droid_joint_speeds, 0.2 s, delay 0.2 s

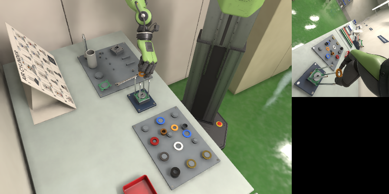R joints -48 99 133 -28 48, 371 -298 183, 27 -25 -93, 66 75 -1, 16, tips 15 26 124, 15 69 125, 6 44 71, -10 41 62. Torso joints 862. Base. Camera 1050 -73 881, -61 -19 -77, -33 94 3

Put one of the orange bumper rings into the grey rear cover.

[-0.01, -0.05, -0.02, 0.02, -0.05, 0.86, 0.000, 0.000, 0.000, 0.000, 0.000, 0.000, 0.000, 0.000, 0.000, 0.000, 0.000, 0.000, -0.091, 0.000, 0.000, 0.00]
